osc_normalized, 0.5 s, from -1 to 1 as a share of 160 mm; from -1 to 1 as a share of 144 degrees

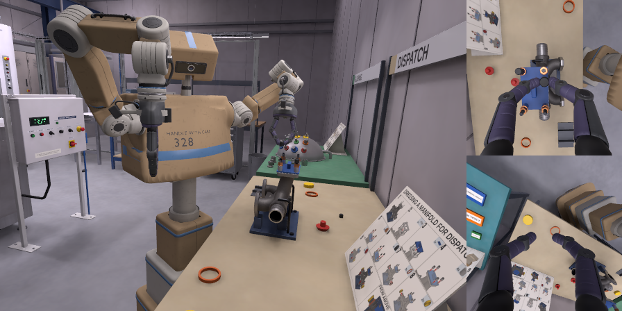R 375 -320 353, 0 0 -100, -86 50 0, 26, tips 0 -22 146, 0 21 147. L 301 244 350, 20 -32 -93, -84 -54 0, 11, tips 0 14 146, 0 -13 146. Base. Camera 948 -607 523, -72 66 -22, 67 74 4

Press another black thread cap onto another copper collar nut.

[0.000, -0.002, -0.001, 0.000, 0.000, 0.000, 0.58, 0.000, 0.000, 0.000, 0.000, 0.000, 0.000, 0.067, -0.090, -0.172, 0.001, 0.001, 0.000, 1.00, 0.000, 0.000, 0.000, 0.000, 0.000, 0.000, 0.000, 0.000, 0.000]
